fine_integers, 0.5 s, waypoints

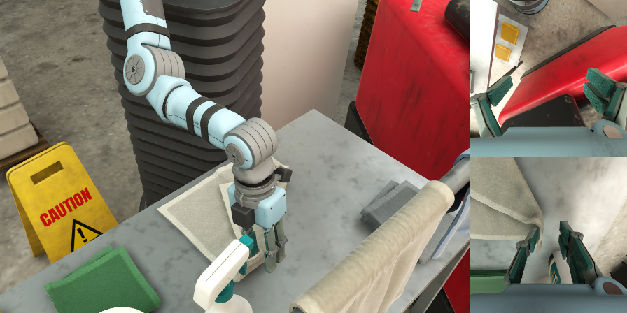R 436 -508 78, 16 -10 -98, 95 -25 18, 39. L 553 212 263, 0 0 -100, 0 100 0, 120. Camera 569 -896 714, -31 65 -70, 91 42 -1
43629,-50754,7821,23489,18078,1057,3867,55267,21201,26318,10,-31387,11,12000

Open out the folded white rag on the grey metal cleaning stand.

33623,-41064,6821,17014,25430,1164,4265,55170,21221,26370,16,-31415,0,11999
